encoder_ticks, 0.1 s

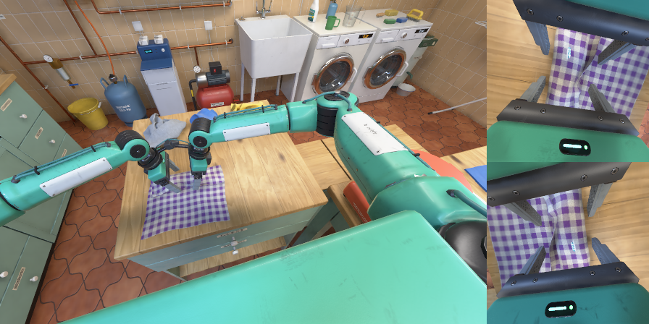R joints 78 20 -98 93 83 -62 -16, 557 46 851, 0 31 -95, 100 0 0, 94. L joints 69 40 -85 102 81 -69 -30, 560 111 852, 0 -31 -95, -100 0 0, 88. Torso joints 646. Base. Camera 129 -20 1430, 60 -17 -78, -28 -96 0
2939,2271,936,3112,2990,1345,1868,94,2832,2504,1077,3211,2973,1266,1709,88,646,0,0,2048

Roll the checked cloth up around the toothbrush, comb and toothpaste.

2929,2269,931,3105,2981,1353,1865,94,2822,2502,1074,3204,2964,1276,1706,88,646,0,0,2048
